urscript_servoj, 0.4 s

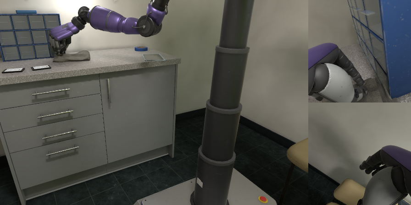R joints 69 5 -66 109 34 -114 77, 660 77 1328, 0 0 -100, 100 0 0, 168, tips 26 -18 216, 37 182 218, 7 183 219, -22 184 213, -49 181 180. L joints -11 20 128 78 -30 -60 67, -533 1056 961, -13 37 -92, 99 3 -13, 0, tips 27 -72 215, 28 -98 217, 12 -79 110, -17 -75 98, -39 -73 89. Torso joints 759. Camera -663 -636 1231, 43 82 -39, 89 -46 0
servoj([1.2117, 0.0907, -1.1469, 1.8997, 0.5934, -1.9947, 1.3465]) # right
rq_move(0) # right
set_thumb([0.026, -0.018, 0.216]) # right
set_index([0.037, 0.182, 0.218]) # right
set_middle([0.007, 0.183, 0.219]) # right
set_ring([-0.022, 0.184, 0.213]) # right
set_little([-0.049, 0.181, 0.180]) # right
servoj([-0.1935, 0.3526, 2.2417, 1.3626, -0.5312, -1.0445, 1.1608]) # left
rq_move(255) # left
set_thumb([0.027, -0.072, 0.215]) # left
set_index([0.028, -0.098, 0.217]) # left
set_middle([0.012, -0.079, 0.110]) # left
set_ring([-0.017, -0.075, 0.098]) # left
set_little([-0.039, -0.073, 0.089]) # left
set_torso([0.759])

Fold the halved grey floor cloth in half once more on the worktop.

servoj([-0.2013, 0.3491, 2.2454, 1.3572, -0.5318, -1.0368, 1.1597]) # left
set_thumb([0.030, -0.097, 0.205]) # left
set_index([0.033, -0.073, 0.207]) # left
set_ring([-0.018, -0.076, 0.098]) # left
set_little([-0.038, -0.073, 0.089]) # left
